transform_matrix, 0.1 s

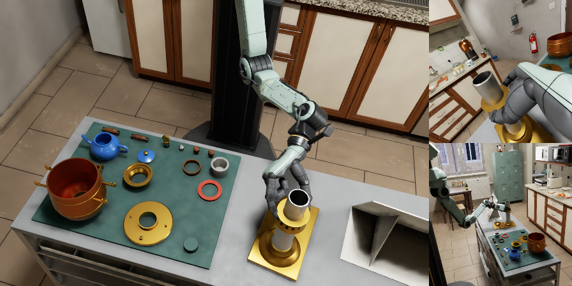R 715 350 215, 71 47 -52, 56 -83 1, 43, tips 18 13 149, 19 96 150, 8 54 76, -14 51 67. Base. Camera 1274 298 1093, -61 -18 -77, -33 94 4
matrix: 0.428 0.561 0.708 0.715 0.301 -0.828 0.473 0.350 0.852 0.011 -0.524 0.215; gripper: 0.043; thumb: 0.018 0.013 0.149; index: 0.019 0.096 0.150; middle: 0.008 0.054 0.076; ring: -0.014 0.051 0.067
base: 0.000 0.000 0.000

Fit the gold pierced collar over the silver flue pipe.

matrix: 0.428 0.560 0.709 0.715 0.300 -0.828 0.473 0.351 0.853 0.010 -0.523 0.196; gripper: 0.028; thumb: 0.021 0.030 0.147; index: 0.021 0.081 0.148
base: 0.000 0.000 0.001
